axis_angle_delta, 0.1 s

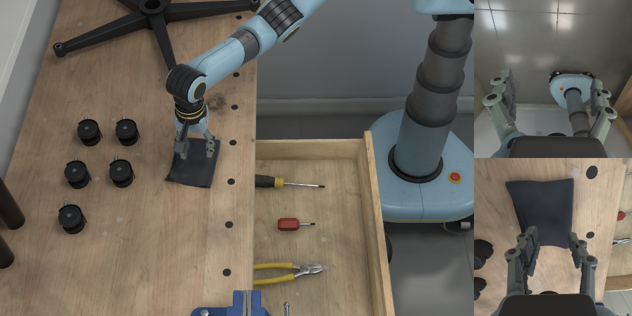R 476 -693 224, 0 -1 -100, 14 99 -1, 46. L 615 241 204, -1 0 -100, 0 -100 0, 104. Camera 1361 -504 1362, -60 -7 -80, -3 100 -6

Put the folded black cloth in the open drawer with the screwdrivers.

right position: -0.2 0.3 -0.1; rotation: 0.65 0.08 -0.76 0.9
left position: 0.0 0.0 0.0
